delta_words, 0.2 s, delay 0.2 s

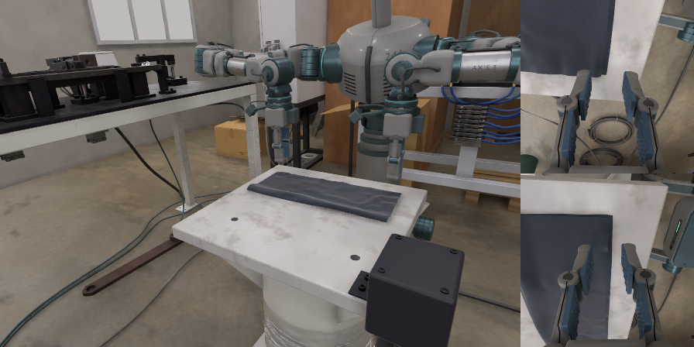R 45 268 820, 2 100 2, 51 -3 86, 29. L 289 269 663, 2 100 2, 51 -3 86, 32. Base. Camera 987, -2 36 93, 100 7 0

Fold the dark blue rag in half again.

R right 25 up 11 near 62 tipnear 1 ccw 15 open 9 L up 1 near 3 ccw 15 tipleft 1 open 6
